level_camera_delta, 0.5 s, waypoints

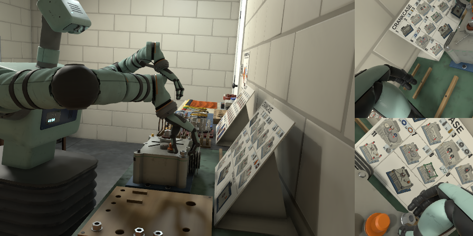R 32 260 888, -1 100 0, 99 1 -11, 28, tips 12 20 104, 18 60 105, 3 61 105. L -22 148 1289, 0 100 0, -89 1 46, 66, tips 13 0 105, 20 -79 106, 5 -78 105. Camera 1241, 1 18 98, 100 -6 0

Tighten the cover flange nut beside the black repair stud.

R500501498501378500501t500499500i500500501m500499501 L500500500500500500501t500500500i500500500m501500500
